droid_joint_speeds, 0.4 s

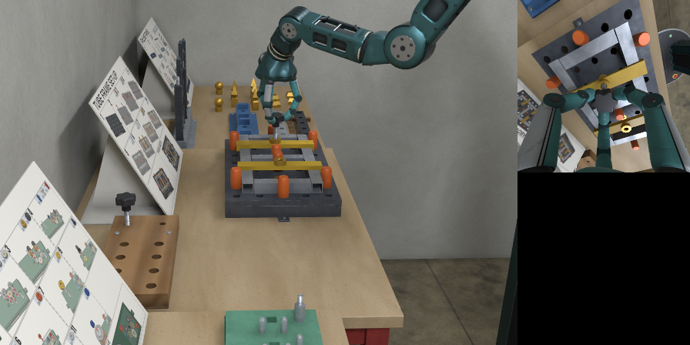R joints 32 25 76 -16 -65 -156, 494 -292 104, -1 0 -100, -58 82 1, 31, tips 0 -23 152, 21 12 152, -21 12 152. Torso joints 837. Base. Camera 606 1304 599, -4 -93 -37, -100 4 1

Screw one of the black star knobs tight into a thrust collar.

[0.00, 0.00, -0.21, -0.03, 0.20, 0.07, 0.89, 0.000, 0.000, 0.000, 0.000, 0.000, 0.000, 0.000, 0.000, 0.000, 0.000, 0.000, 0.000, 0.000]
